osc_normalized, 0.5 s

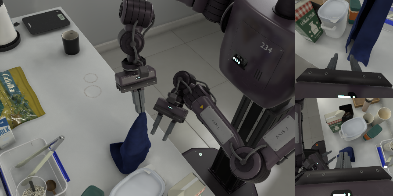R 461 -94 287, 6 42 -91, 99 -14 0, 2. L 374 -83 106, 63 29 -72, 42 -91 0, 38. Camera 811 389 979, -42 -54 -73, -83 55 7

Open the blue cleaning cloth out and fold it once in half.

[0.000, 0.000, 0.000, 0.000, 0.000, 0.000, 1.00, 0.125, 0.064, -0.129, -0.003, -0.012, 0.014, 0.31]
